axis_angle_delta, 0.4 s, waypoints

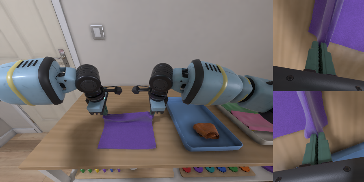R 570 -78 864, 26 1 -97, 97 2 26, 3. L 568 153 861, 26 0 -97, -97 -1 -26, 3. Base. Head 0 32. Camera 247 0 1183, 85 0 -53, 0 -100 0

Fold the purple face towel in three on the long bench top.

right position: -3.4 -0.1 -0.2; rotation: -0.07 -1.00 0.01 3.4; gripper: 0.2
left position: -3.5 0.2 -0.3; rotation: 0.05 -0.99 0.10 3.5; gripper: 0.0
base: 0.0 0.0 0.0
